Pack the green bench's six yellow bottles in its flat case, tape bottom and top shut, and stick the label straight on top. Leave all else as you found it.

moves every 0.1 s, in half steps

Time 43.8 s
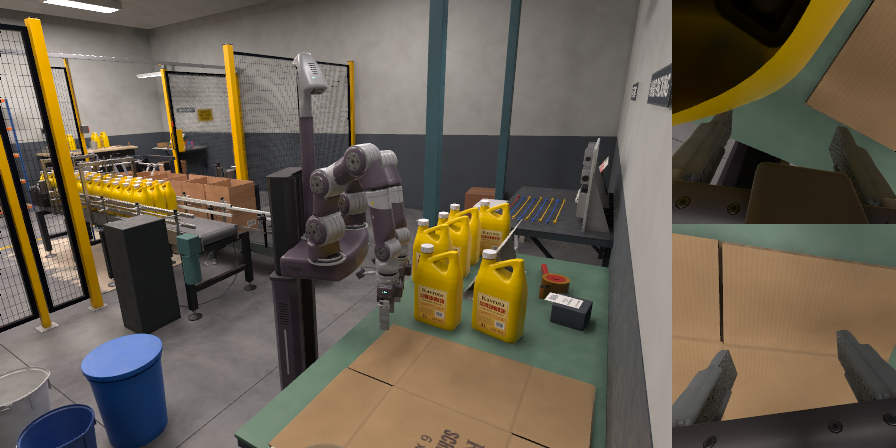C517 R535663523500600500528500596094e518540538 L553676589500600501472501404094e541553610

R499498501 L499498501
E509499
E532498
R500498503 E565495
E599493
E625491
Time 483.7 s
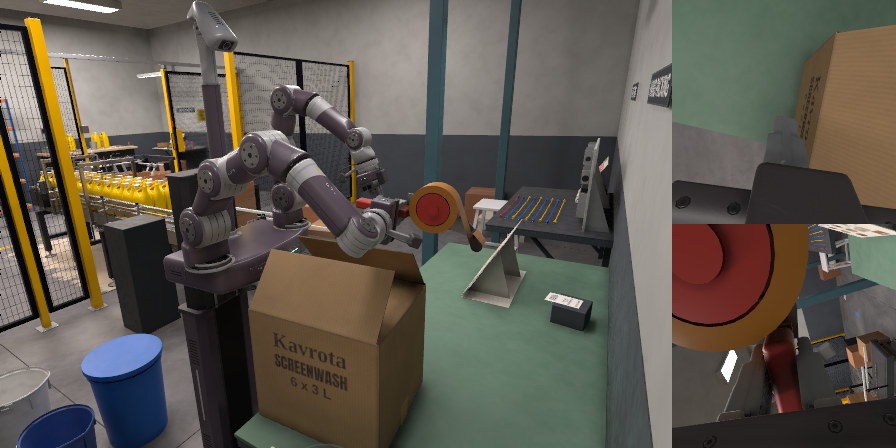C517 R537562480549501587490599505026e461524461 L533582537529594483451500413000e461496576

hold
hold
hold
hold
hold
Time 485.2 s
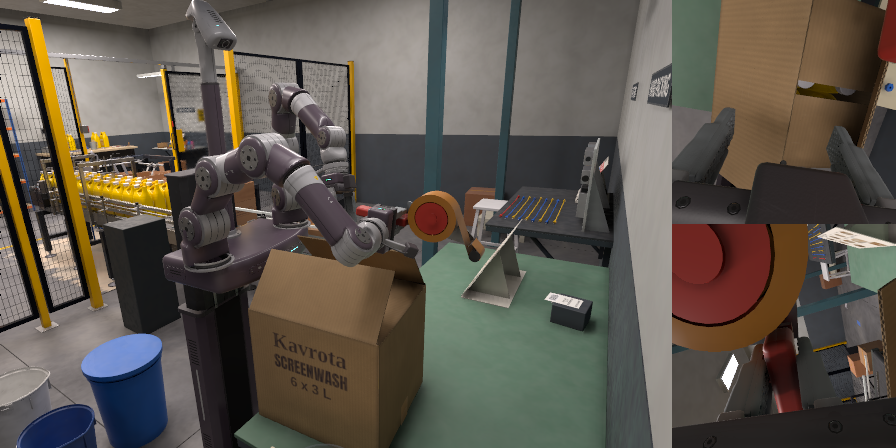C517 R537567478553501585491599505026e461526461 L501579506509595470452478415094e460494576

R497510502499504498500 L407494456493502520500
R498524501 L438508475
R499534503 L475524491497502506500
R500542504 L495534498
R502540508 L498536501
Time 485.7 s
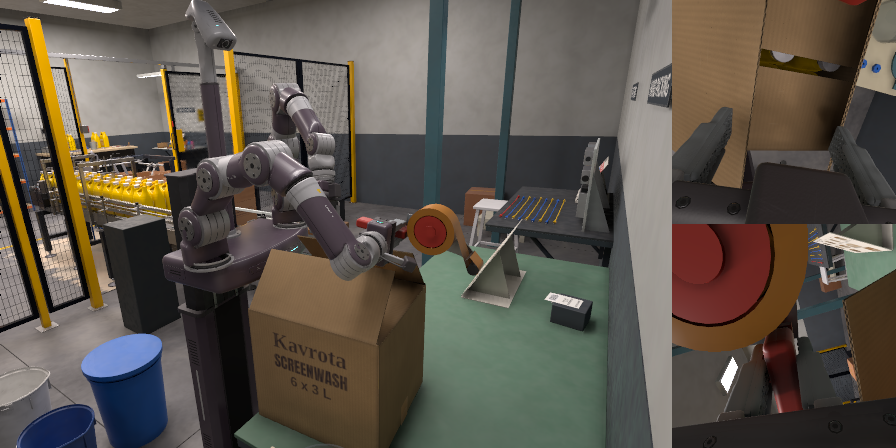C517 R537576478555501584491599505026e463529460 L491585501502595468453473416093e461495573

R505538518 L497536502
R510532526 L497534502
R512532530 L497532502
R512530525 L495532498
R508522518 L487530485
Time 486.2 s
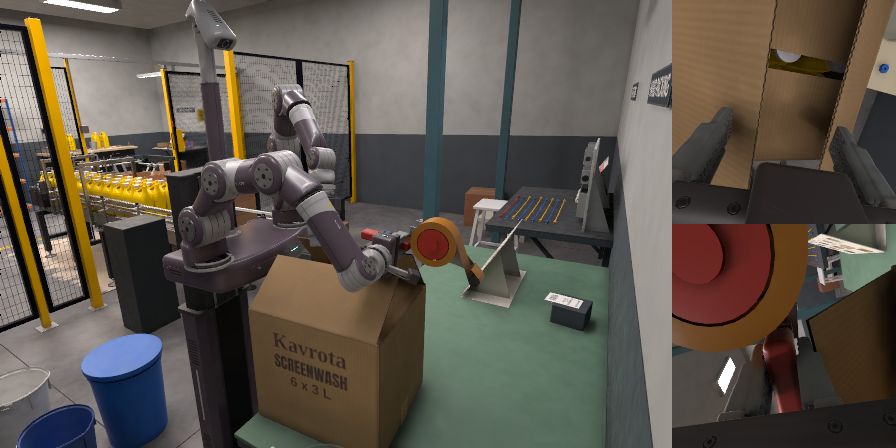C517 R541585484554501584491599505026e467535461 L490594500502595468453473416093e463496569

R504512511 L482528471
R500508509 L480528468
R499508507 L480530472500500500500
R498504505 L487532485509500495500
L494534497517500490500
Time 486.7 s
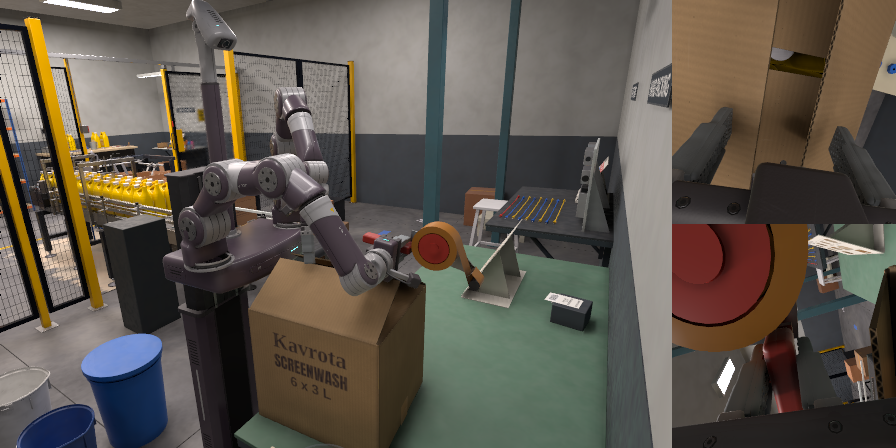C517 R541588486555501584491599505026e469537461 L486602494505596473452478415093e466499559

L498536501521500488500
R497494499500500500500 L500536504521500488500
R500482491503500505500 L500540504516500491500
R501466481507500512500 L499546503512500493500
R500460475509500516500 L496548500509500492500
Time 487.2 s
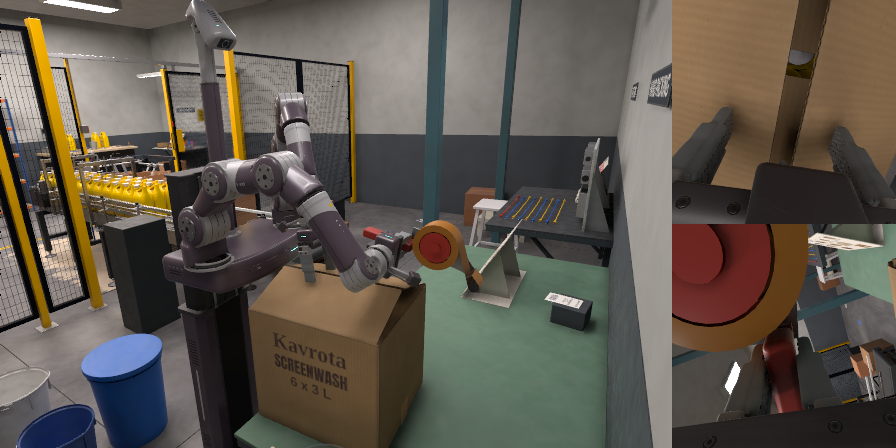C517 R541584483554502584483598509026e468535461 L487613494513598488451496413093e467503547

R499458473512500516500 L496548500508500493500
R499456473512500516500 L497538502505500497500
R500456475509500516500 L497528504
R501458477509500516500 L499520503
R502460478510500517500 L500516504
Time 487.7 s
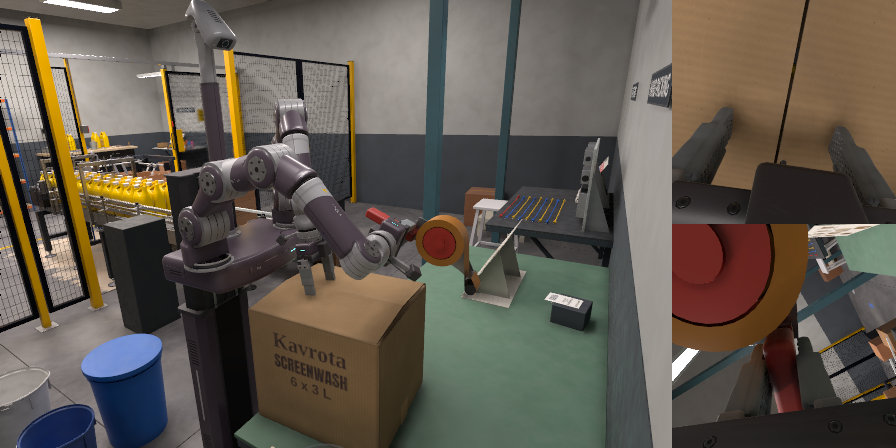C517 R541574475554503584465592519026e465531459 L486620494515598491451500413092e467507540

R501470481513500520500
R501482486515500523500
R500488488516502528500
R501490490516502528500
R501488490516500528500
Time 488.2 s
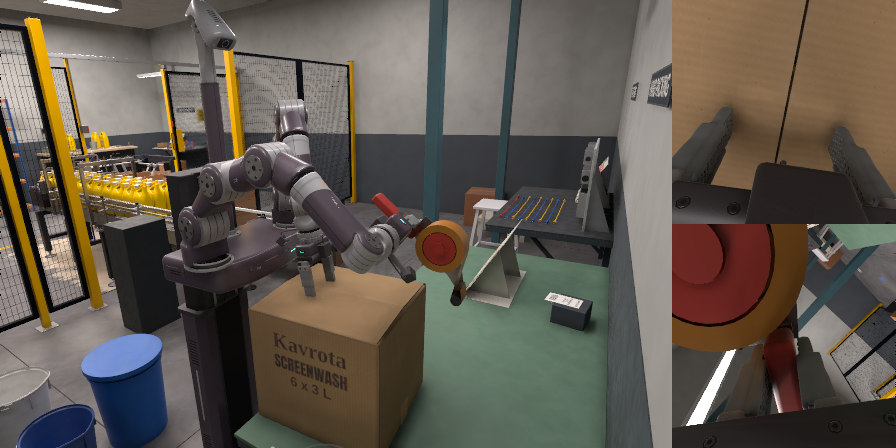C517 R542570471553505584443576532026e464530457 L486620494515598491451500413093e467508540

R501490490516500528500
R503490489516500528500
R506492490517500527500
R509496491517500527500
R512500489516502528500
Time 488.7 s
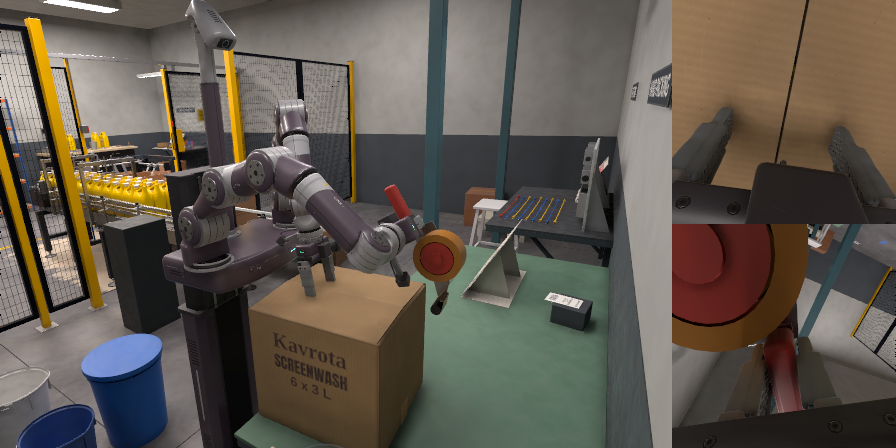C517 R544569468551506586425551542026e465532455 L486620494515598491451500413093e467508540

R515506489516502528500
R519510489516500528500
R522516490517500527500
R522522490516502528500
R520534491515502526500
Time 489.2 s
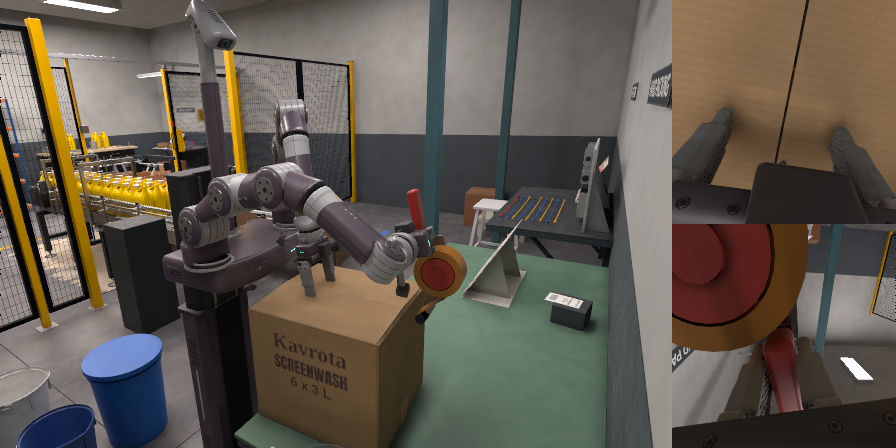C517 R549574464550507587415522547026e470540452 L486620494515598491451500413093e467508540

R518546492514502524500
R515556494513502520500
R511554496512502516500
R506534499506500510500
hold
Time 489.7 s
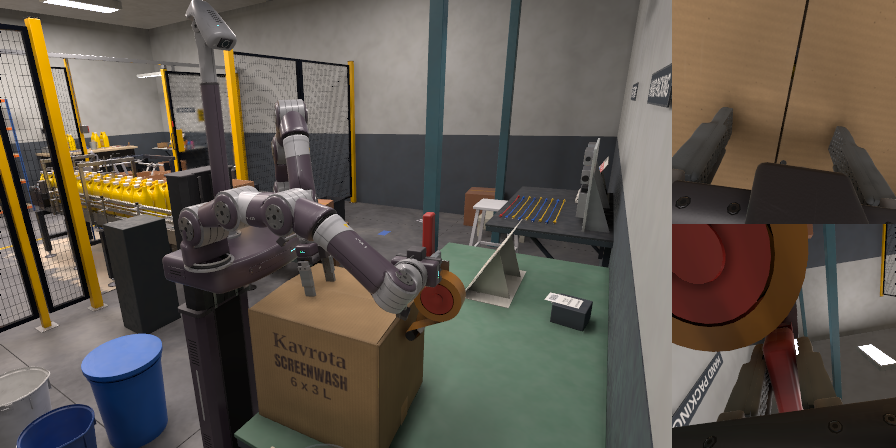C517 R552586462549506587413504548026e474554449 L486620494515599491451500413093e467508540

hold
hold
hold
hold
R497496506
hold
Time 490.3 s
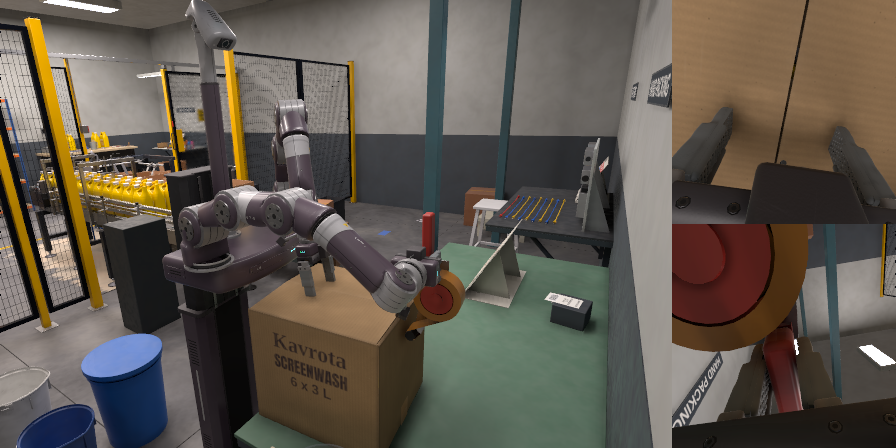C517 R552586463549507587413504549026e474554449 L486621494515598491451500413093e467508540

R498496505500500500500
hold
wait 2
R494498506
R491498508
R488496507
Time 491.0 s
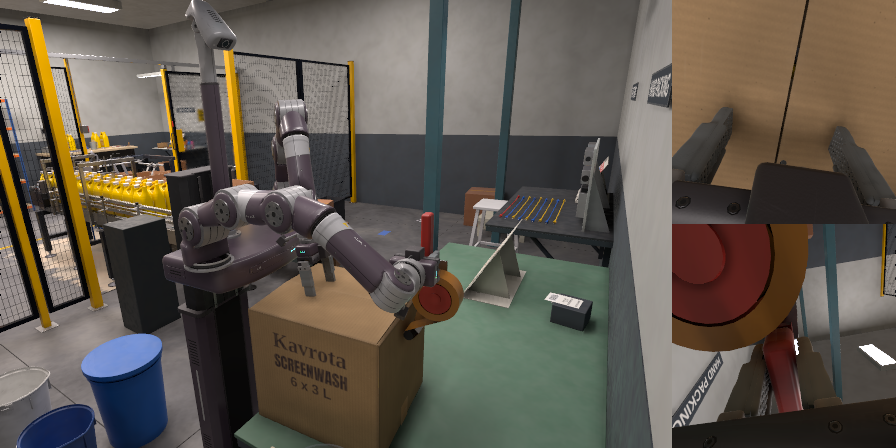C517 R551586463549506587413504549026e473552450 L486621494515598491451500413093e467508540

R486498508
R487498510
R487498510501500502500
R487498510
R499498503501500502500 L499498503
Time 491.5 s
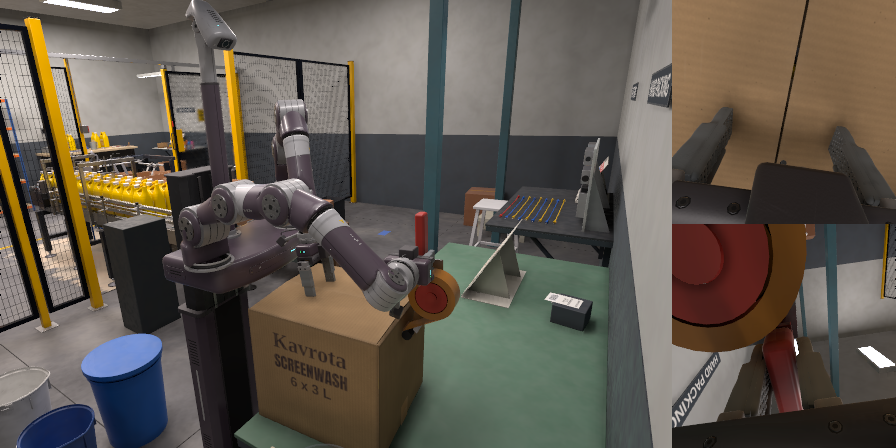C517 R549587464550506587413506549026e472549450 L486621494515599491451500413093e467508540

hold
hold
R499496503
hold
hold
R493498504504500503500
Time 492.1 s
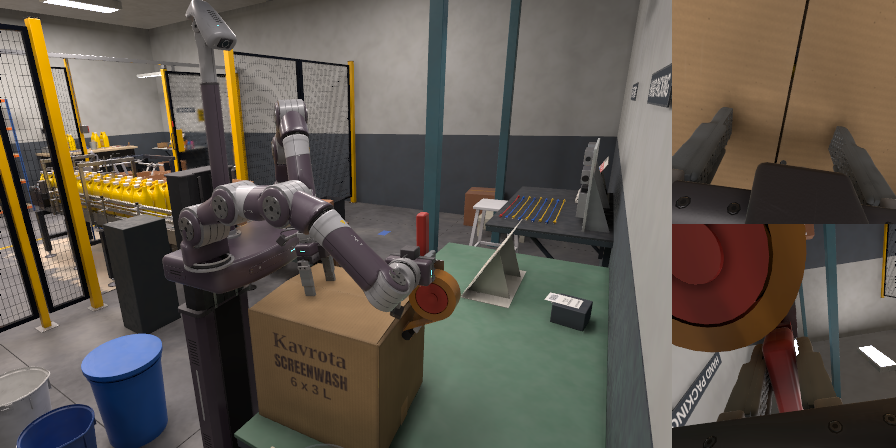C517 R550587464549507587413505549026e472550450 L486620494515598491451500413093e467508540

R488498507
R482484512503498501500
R478466514499498498500
R478454514497500495500
R477452515497500495500
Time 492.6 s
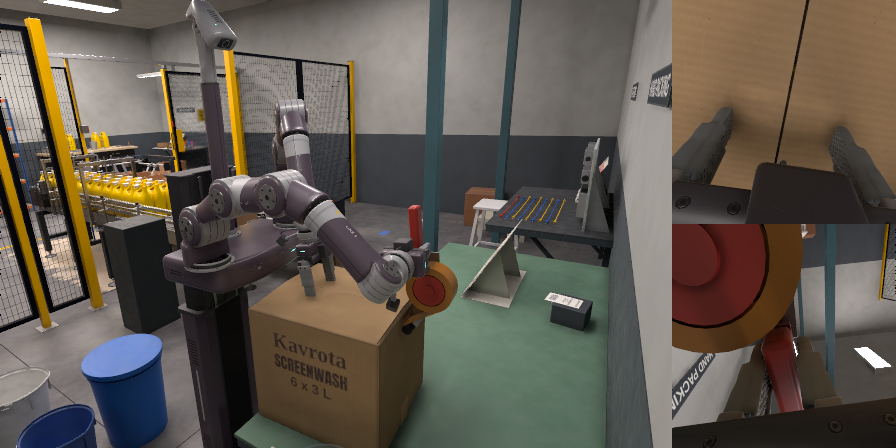C517 R546581466550506586414510549027e470543452 L486620494515599491451500413093e467508540

R475456516496498493500
R470460517495498491500
R467466519494498490500
R463474523493500488500
R459482525492498486500
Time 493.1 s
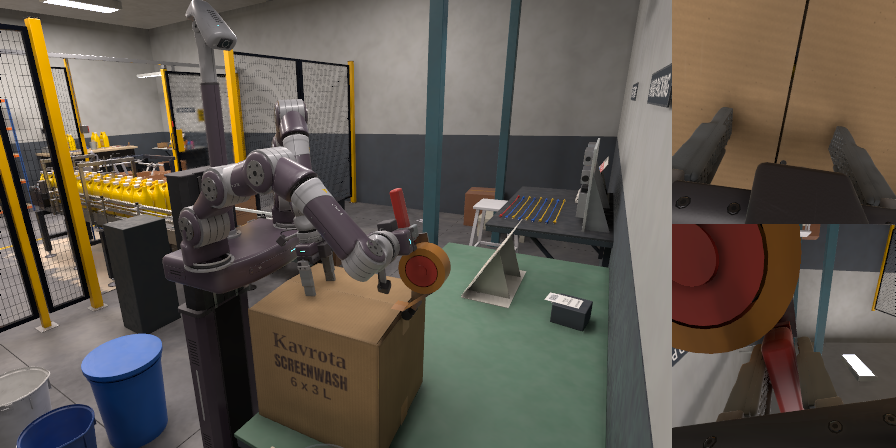C517 R539573470551505586416525548027e464531455 L486620494515598491451500413093e467508540

R457490526491498484500
R457498526491498484500
R457504526492498486500
R457508526494498490500
R457510526496498493500
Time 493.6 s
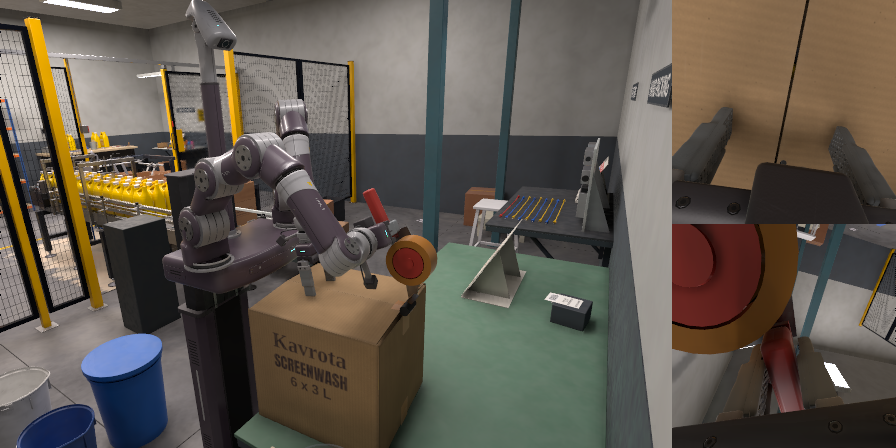C517 R529573475552505586422544545028e459525458 L486620494515599491451500413093e467508540

R456510527498498497500
R456510527499498498500
R456508527498498501500
R456506527499498503500 L499498503
R461508524499498498500 L499490503
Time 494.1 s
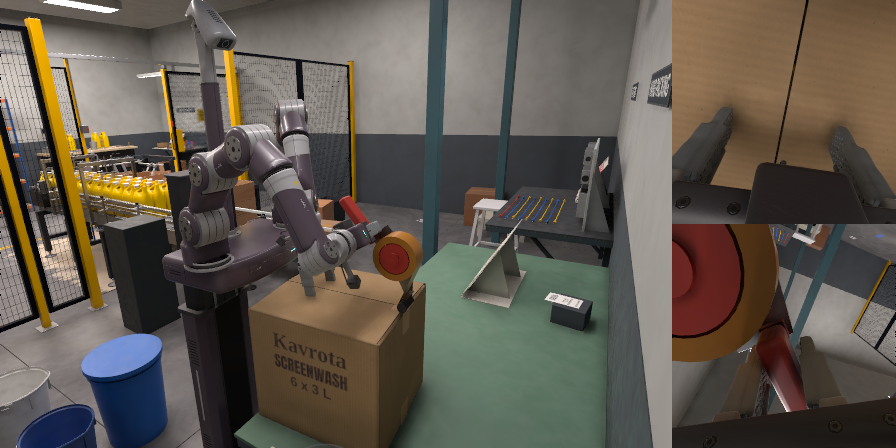C517 R519575481552505585425551542031e454520461 L486620494515599492451500413093e467508540

R468514520496498493500 L502476508499500503460
R473518517494498490500 L519464526503504514460
R477520515491498489500 L537462546503510530460
R481522515492500491500 L545476552491516542460
R483520514493500492500 L549490546474518547460
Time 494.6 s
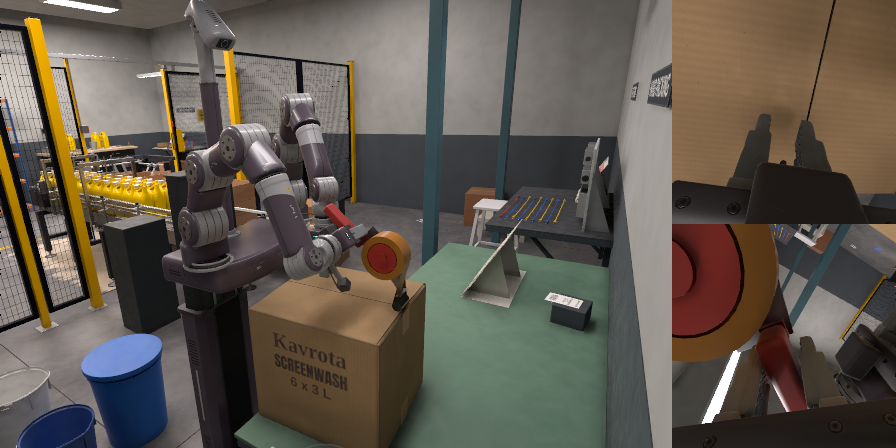C517 R512579485552504585433564538031e452521461 L492613501496599490447489416013e474504548

R479522516493498492500 L552494540454516533500
R478522514495498491500 L555494538439510509500
R477522515494498490500 L555492536435502482500
R474522515494500490500e503506496 L550492532443494456500e466514570
R474522515494500490500 L536502523462492453500
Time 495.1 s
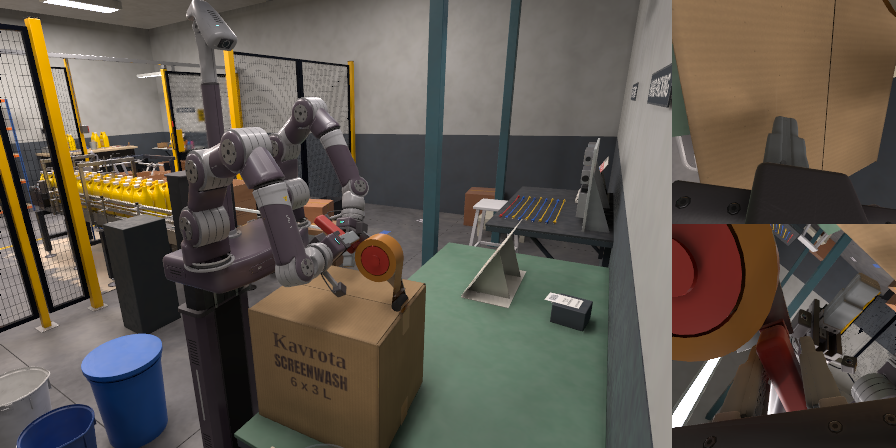C517 R506585489553503585443575533030e452522460 L506612510492583444440452436000e478507564

R476522514494498490500 L517522514484494468500e489520513
R477522513492498491500e506506494 L505536502e515520489
R481522511491498489500 L502542499500500496500e526522481
R484518509495500491500e501506497 L500534500e522520486
hold
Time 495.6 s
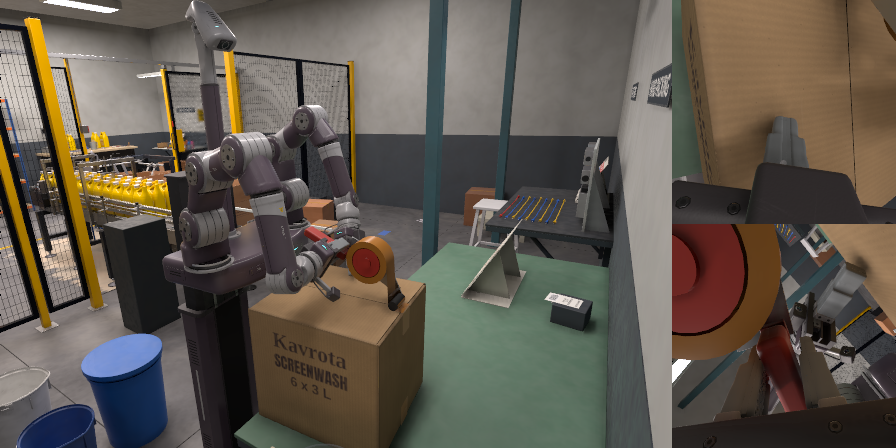C517 R501591491553503585454585526030e452525459 L509620512505578438435456438000e480512564

L497504502
hold
hold
R499504503
R499508503
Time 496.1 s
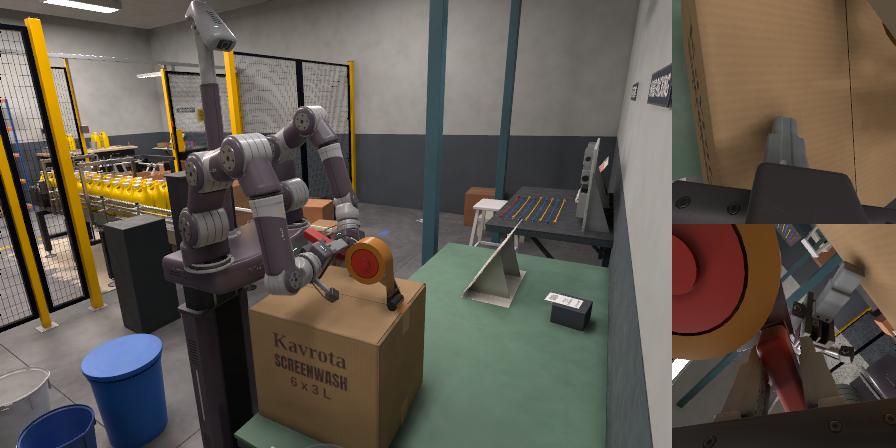C517 R501592492553503585454585526030e452525458 L509620512506578438435456438000e480512564

hold
hold
R498502501
hold
hold
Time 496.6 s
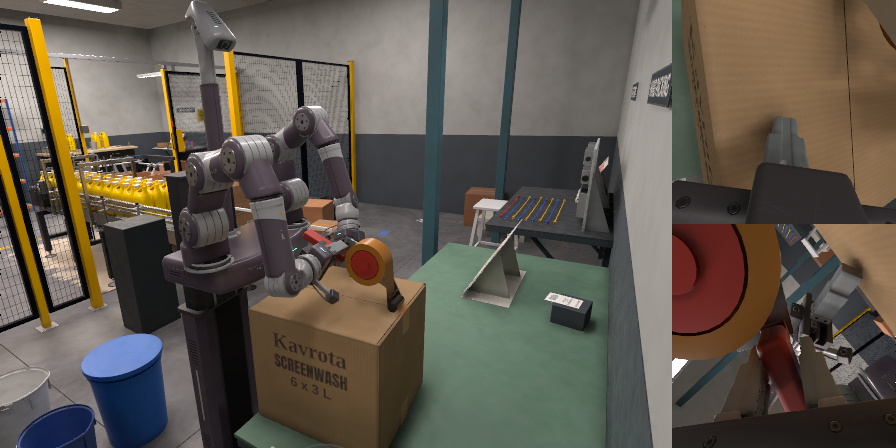C517 R501592492553502585454585526030e453526458 L509620512506578438435456438000e480512564

R496500497
R492500493
R488500491501498506500
R489500492
R494500497
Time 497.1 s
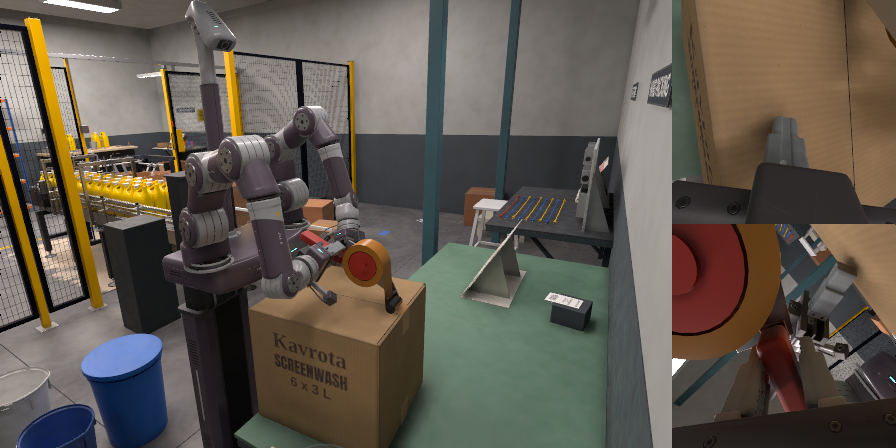C517 R499592490552503585454585525030e452526457 L509620512506578438435456438000e480512564

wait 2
L498502501
hold
L500502500 B499500500
L502502499 B498500500
L505502497 B496500500
L505502497 B495500500
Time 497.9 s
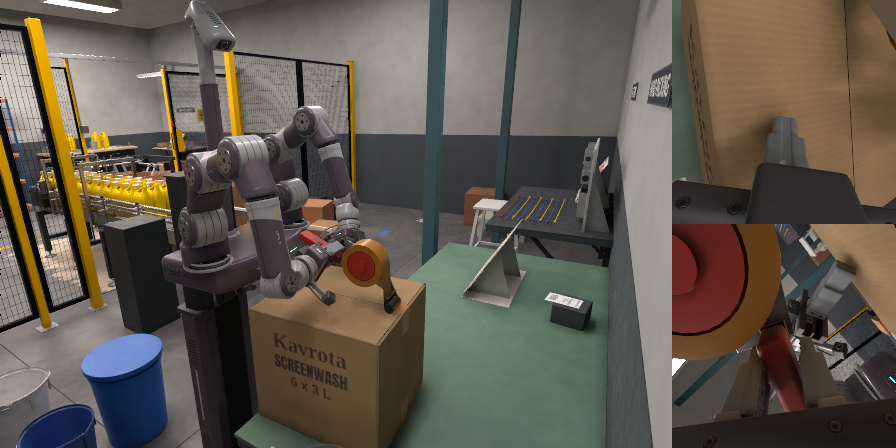C517 R498592490552503585454585525030e451526457 L509620512506578438435456438000e480512564

L507502496 B495500500
L509502495 B494500500
L510502494 B493500500
L512500493 B492500500
L512500493 B492500500
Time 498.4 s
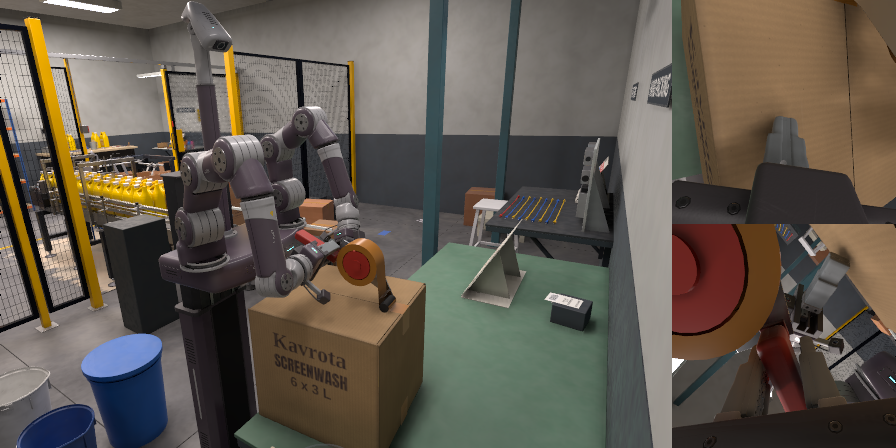C517 R495592492552503585454585525030e448526458 L509620512506578438435456438000e479513564

L514502492 B491500500
L516502491 B490500500
L517500490 B489500500
L519500489 B488500500
L521502488 B487500500
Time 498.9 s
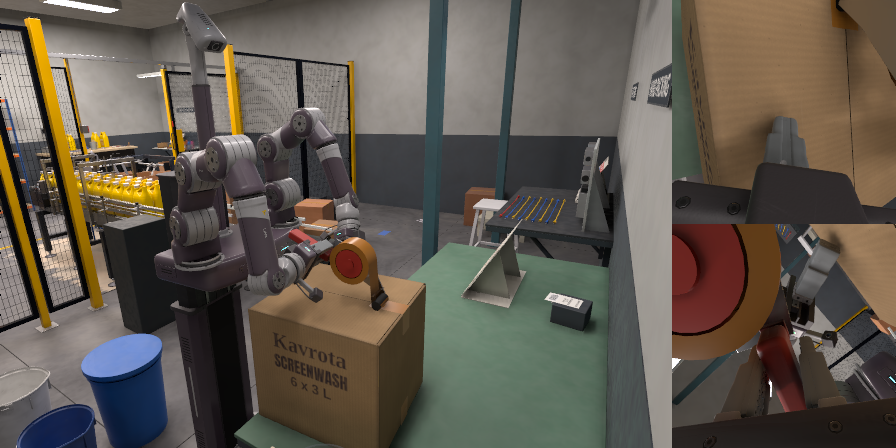C517 R490592494552503585454585525030e443526461 L509620512506578438435456438000e478514565

L521502488 B487500500
L523500487 B486500500
L523500487 B485500500
L524500486 B485500500
L524500486 B485500500
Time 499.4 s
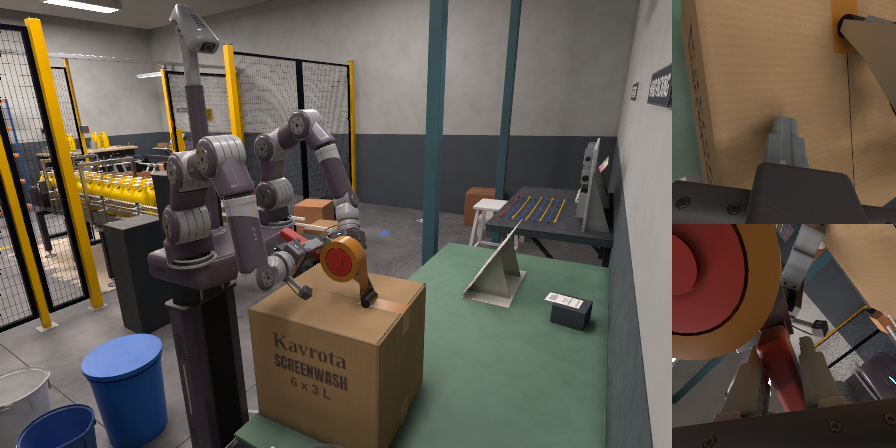C517 R484592498552503585454585525030e437526465 L509620512506578438435456438000e476515566

L526500485 B484500500
R498500501 L526500485 B483500500
L526500485 B483500500
L526500485 B483500500
L528500484 B483500500
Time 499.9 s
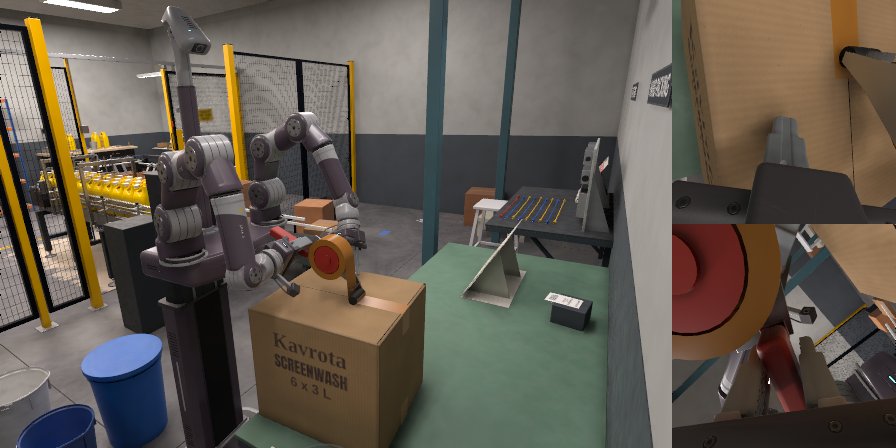C517 R476592502552503585454585525030e429526469 L509620512506578438435456438000e473517568

L528500484 B483500500
L528500484 B482500500
L528500484 B482500500
L528500484 B482500500
L528500484 B482500500
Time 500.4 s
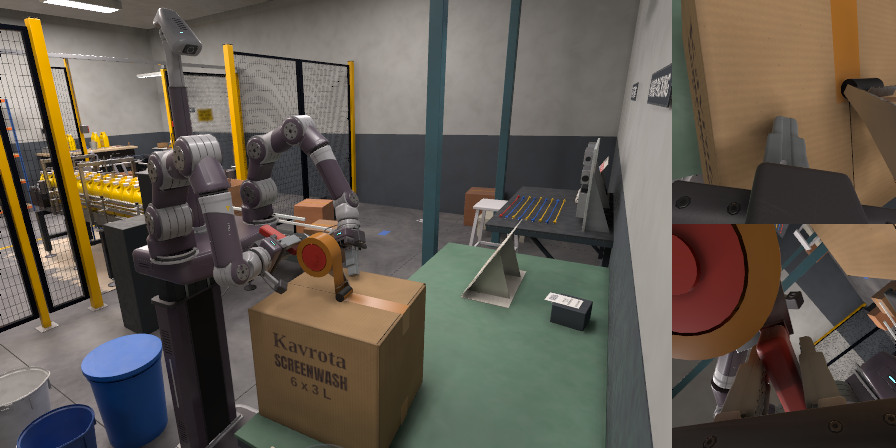C517 R468592506552503585454585525030e421526473 L509620512506578438435456438000e470519570

L530500483 B482500500
L528500484 B482500500
L528500484 B482500500
L528500484 B482500500
L526500485 B483500500
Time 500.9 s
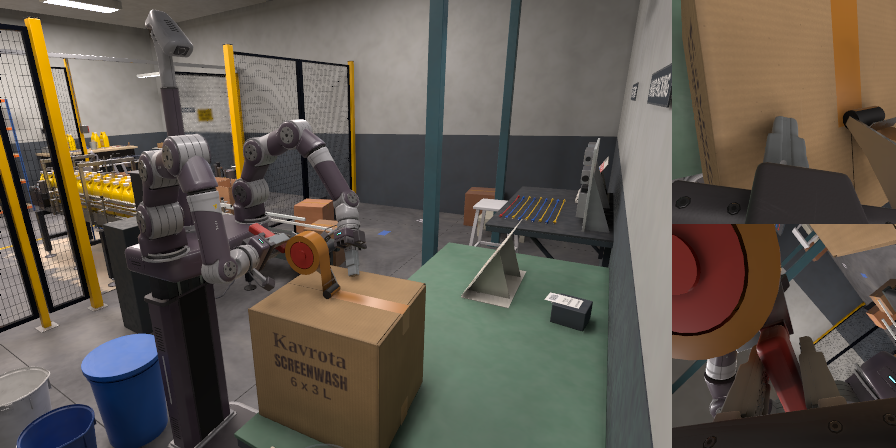C517 R460592511552503585454585525030e413526478 L509620512506578438435456438000e466523572

L526500485 B483500500
L525500484 B483500500
L525500484 B483500500
L524500486 B484500500
L523500487 B485500500
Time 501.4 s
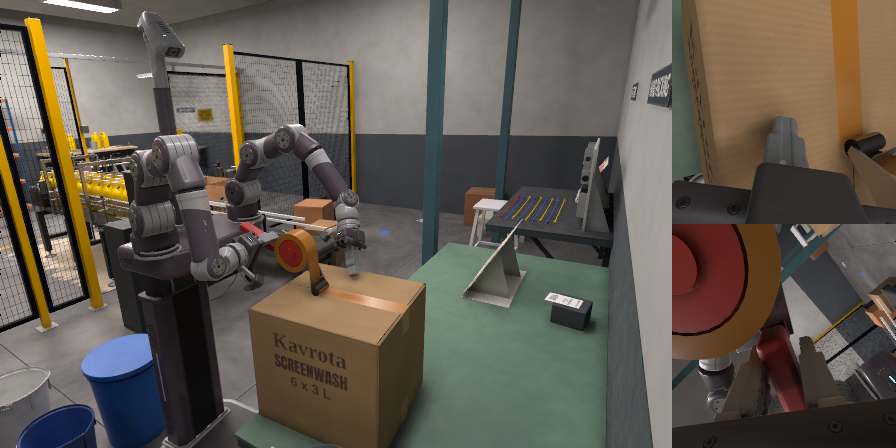C517 R452592516552503585454585525030e405526482 L509620512506578438435456438000e463526574

L522500486 B485500500
L522500486 B485500500
L520500487 B486500500
L518500488 B487500500
L516500488 B488500500
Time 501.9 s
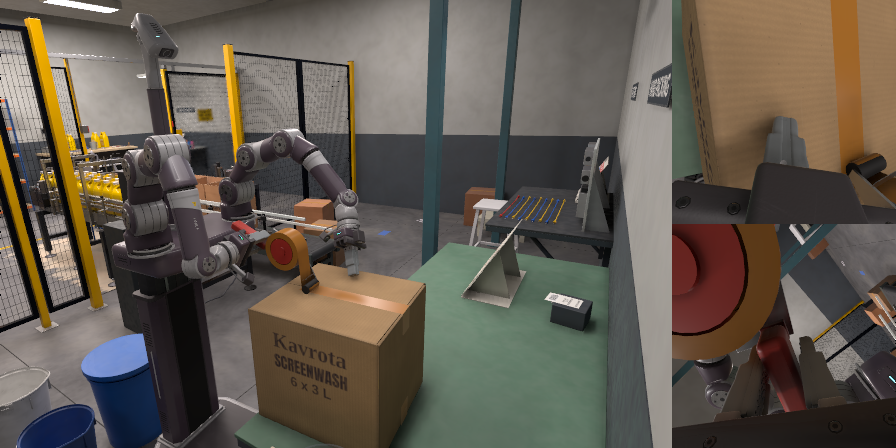C517 R446592519552503585454585525030e398526486 L509621512506578438435456438000e460530575

Re494506506 L517500490e506506494 B488500500
L516500491e513508490 B489500500
L514500492e513512490 B489500500
L513500490 B490500500
L511500491 B491500500
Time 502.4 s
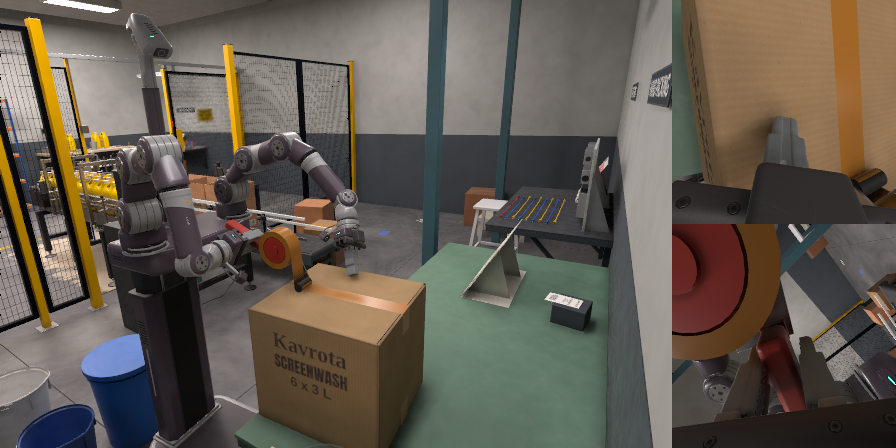C517 R441592522552503585454585525030e393526490 L509621512506578438435456438000e458532576

L509500492 B492500500
L508500493 B493500500
L507500496 B494500500
L505500497 B495500500
L505500497 B496500500
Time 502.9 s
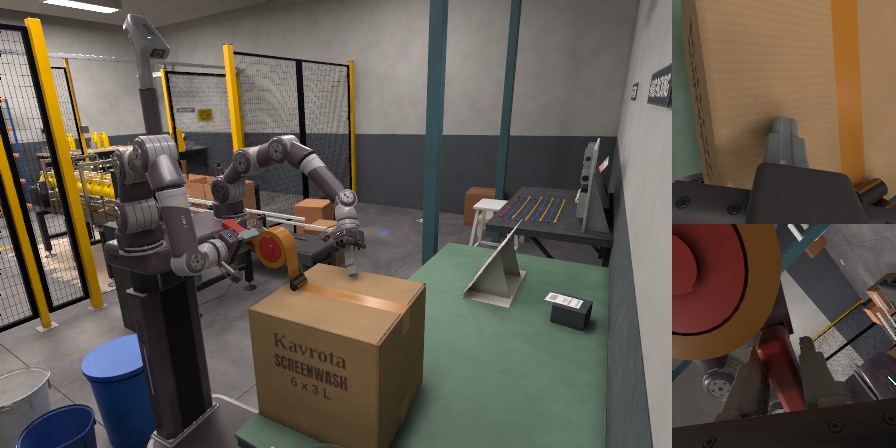C517 R438592524552503585454585525030e390526491 L509621512506578438435456438000e456535577

B497500500
L501498497 B498500500
hold
hold
L498500501
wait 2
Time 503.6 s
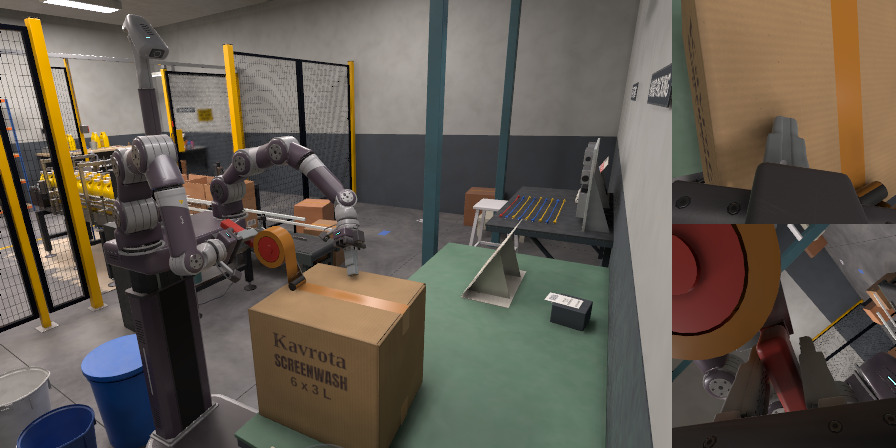C517 R437592524552503585454585525030e389526492 L508621512506578438435456438000e456535577

R484498509500500500500 L498498501
R470500517
R465500520500498500500
R465502520499498498500
R465500520498498497500
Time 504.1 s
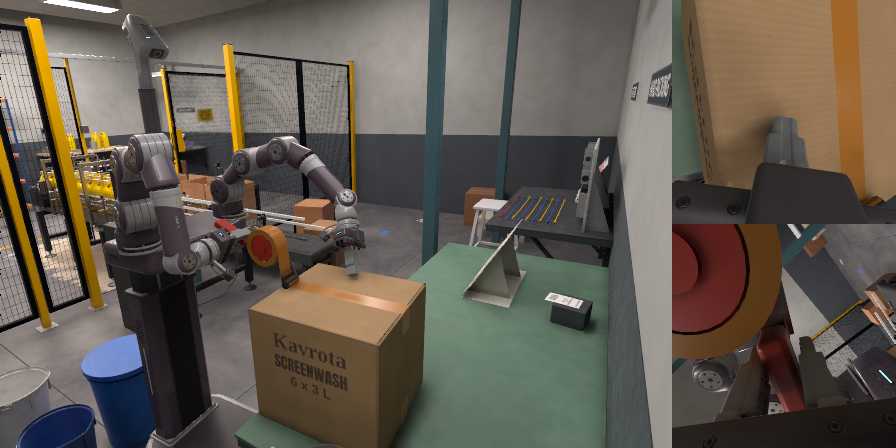C517 R431593527552503585456586524030e386525492 L508621512506578438435456438000e456535577

R465498520498500497500
R465498520497500495500
R467498519497498495500
R476506514497498495500
R487514510496500493500
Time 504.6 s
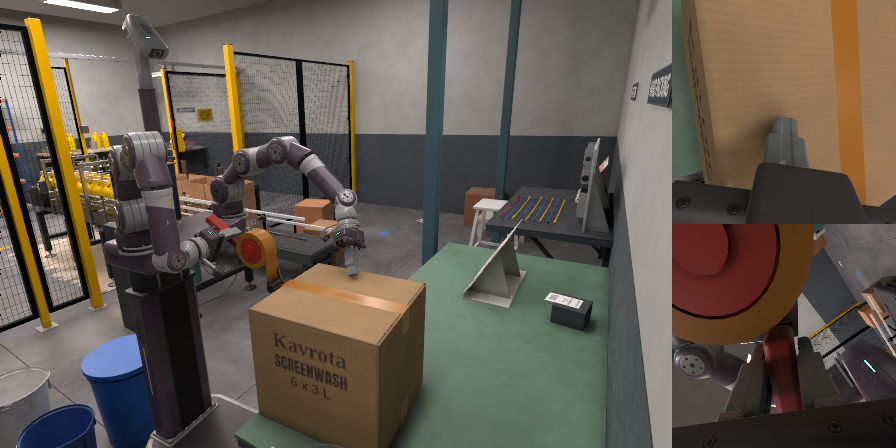C517 R423593532552503585459589522027e383524492 L508621512506578438435456438000e456535577

R492520507496500493500
R495520503496498493500
R505516497496500493500
R517510490
R523508487498500497500
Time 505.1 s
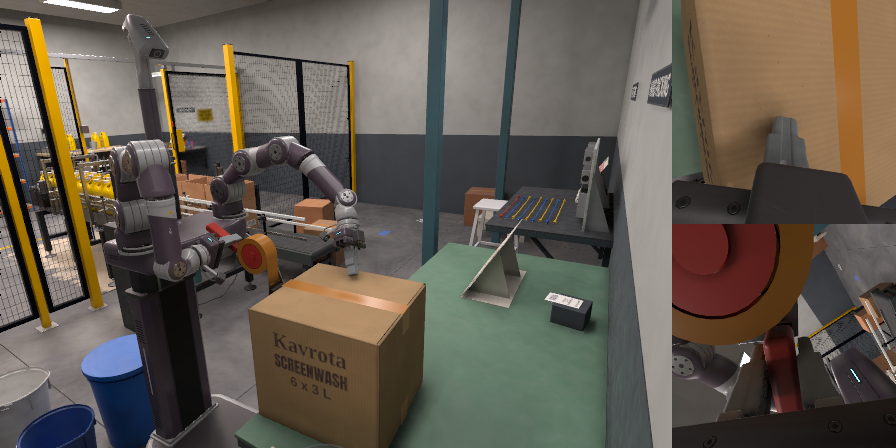C517 R424598531552503585463591520027e385529490 L508620512506578438435456438000e456535577

R523506487497500495500
R514502492
hold
hold
hold
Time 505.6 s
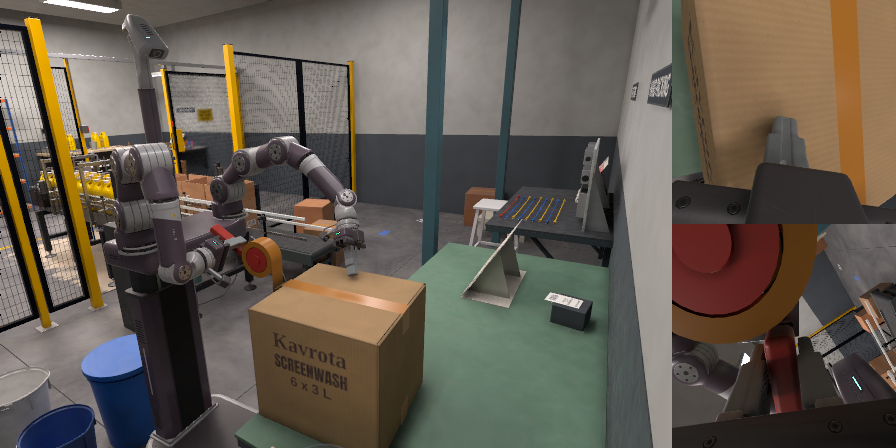C517 R426600530552503585462590520027e387531489 L508620512506578438435456438000e456535577

R505498497
R509498495
hold
hold
hold
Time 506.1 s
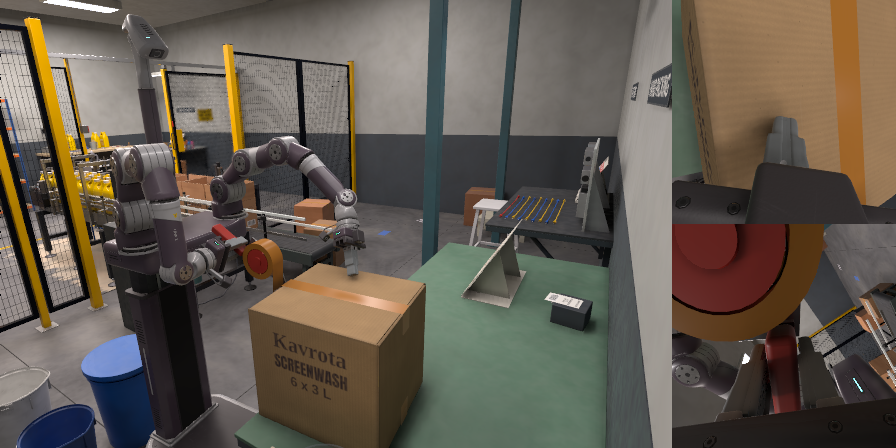C517 R427600529552503585462590520028e388531489 L508620512506578438435456438000e456535577

R502510499 L507464521
R502524499 L515432544
R501530502 L506426568503496498500
R501530502 L489444582508492498500
R500530500 L473460591511490499500
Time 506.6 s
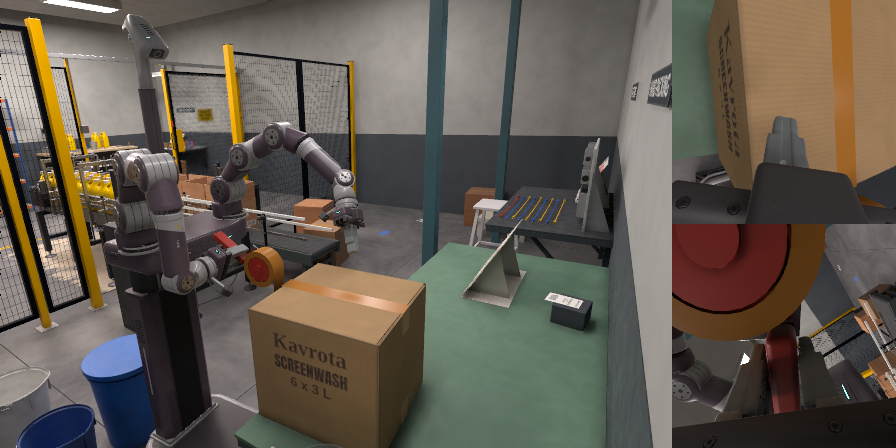C517 R428607529552502585463590520028e390537487 L509607526509580441437459434000e452524585

R498526501498500497500 L465474593512490500500
R490504506503500505500 L461480595512490500500
R478482510506500515500 L461480598513488499500
R469466506510500522500 L456476598515486498500
R467460494513500523500 L454472597517486497500
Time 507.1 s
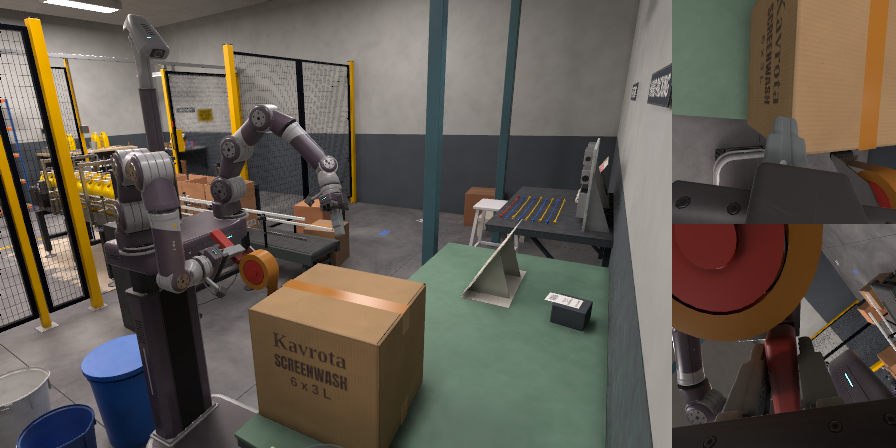C517 R423605530552504585451583526028e388536486 L499601551517586451445467424000e439510597

R468458476514500522500 L456466593520482498500
R472456463513500520500 L457462591521480497500
R473442456512500516500 L459460590522478499500
R475428455509498511500 L459458590524478498500
R475416455506498506500 L455456592524476498500
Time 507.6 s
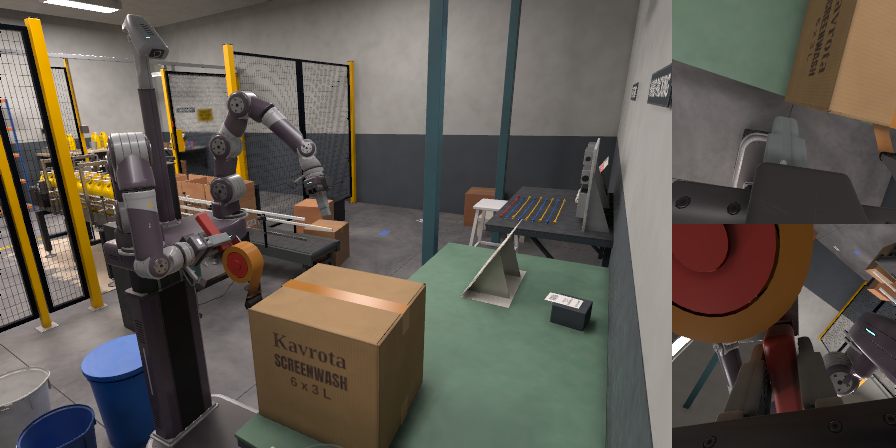C517 R416591519551505586438571533027e377524486 L488591574526592471459483410000e420498606

R477408455504498503500 L455454592524476498500
R477406455503500501500 L455454592524476498500
R477406455503500501500 L458456585524478498500
R479404454503500501500 L473472554517486497500
R481410458503498501500 L489488522
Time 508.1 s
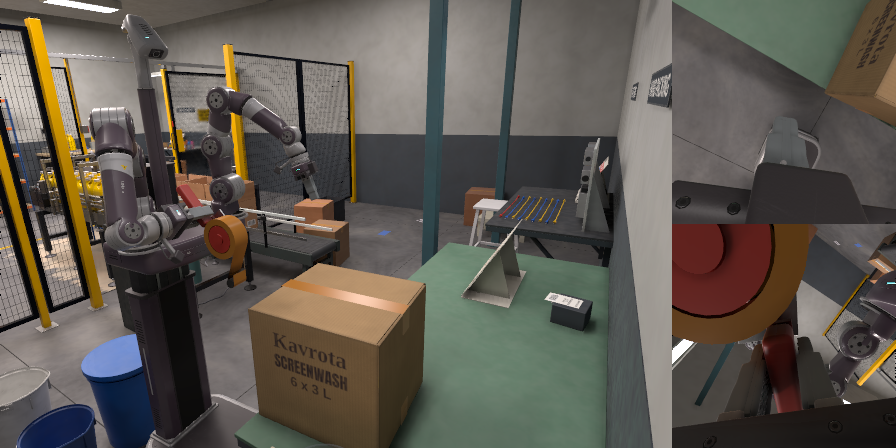C517 R410567507551505586435567535026e366510494 L479581592532594491474499403000e401494612

R488442475 L498498505503498501500
R497476490503500498500
R500494500 L501500502
hold
hold
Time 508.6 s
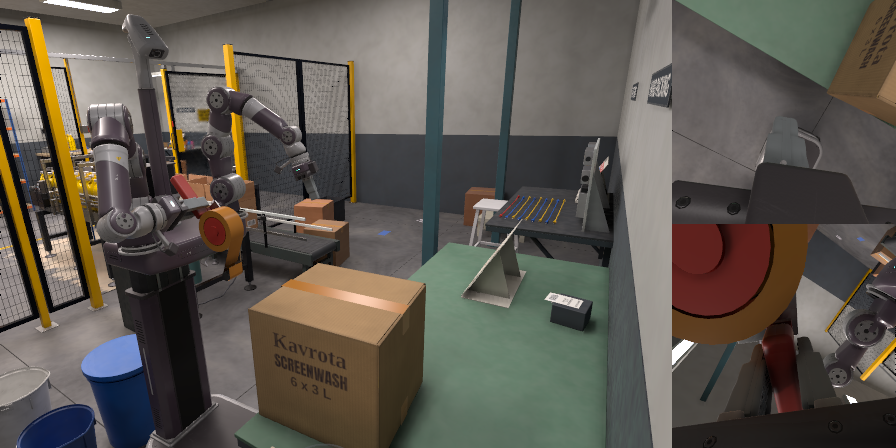C517 R409562505551504586435566536026e364507495 L479581592532594492475500403000e401494612

B501502500
B503505501
B506508501
B509511502
B512515503
